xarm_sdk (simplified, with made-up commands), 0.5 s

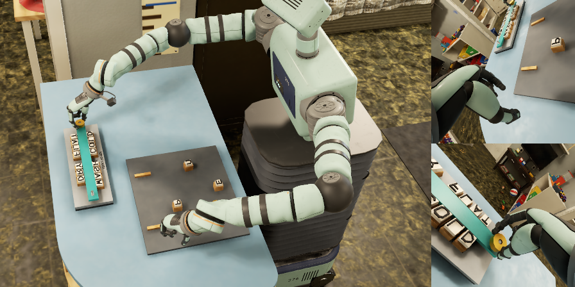R 742 -152 57, 1 0 -100, 100 5 1, 5, tips -3 26 105, 27 51 105, 5 37 59. L 556 379 105, 0 0 -100, -74 67 0, 27, tips 12 -12 104, 13 -67 105, 5 -36 62. Base. Camera 764 1157 1308, -25 -65 -72, -96 28 8
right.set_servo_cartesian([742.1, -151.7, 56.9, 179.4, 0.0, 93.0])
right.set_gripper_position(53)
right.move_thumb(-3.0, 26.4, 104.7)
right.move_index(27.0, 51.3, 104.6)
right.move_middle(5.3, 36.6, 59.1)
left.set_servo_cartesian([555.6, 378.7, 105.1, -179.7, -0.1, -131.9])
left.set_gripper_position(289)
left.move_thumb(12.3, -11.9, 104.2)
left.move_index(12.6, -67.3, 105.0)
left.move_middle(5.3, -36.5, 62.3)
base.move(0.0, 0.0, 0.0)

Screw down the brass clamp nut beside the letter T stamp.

right.set_servo_cartesian([742.4, -151.5, 56.8, 179.4, 0.0, 93.1])
right.set_gripper_position(0)
right.move_thumb(10.4, 31.7, 103.6)
right.move_index(19.3, 47.7, 102.9)
right.move_middle(5.3, 36.7, 58.5)
left.set_servo_cartesian([555.7, 378.6, 105.0, -179.7, -0.1, -131.9])
left.move_thumb(12.2, -11.6, 104.2)
left.move_index(12.6, -67.5, 105.0)
left.move_middle(4.9, -36.6, 62.1)
base.move(-0.1, 0.0, 0.0)
